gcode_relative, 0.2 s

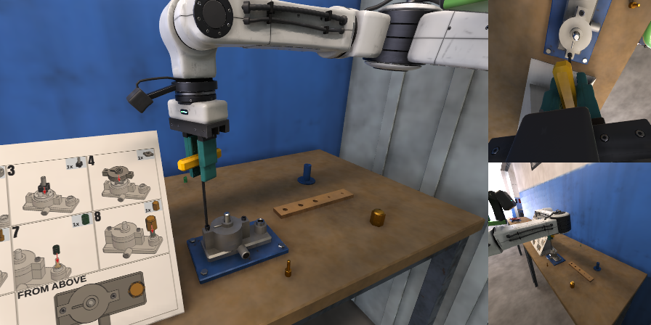R 749 314 195, 0 0 -100, -85 -53 0, 20. Base. Camera 356 364 364, 88 -29 -37, -31 -95 -2

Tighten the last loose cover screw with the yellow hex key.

G91 G1 X0.3 Y1.3 Z0.1 A-0.1 B0.0 C22.0 S0.1
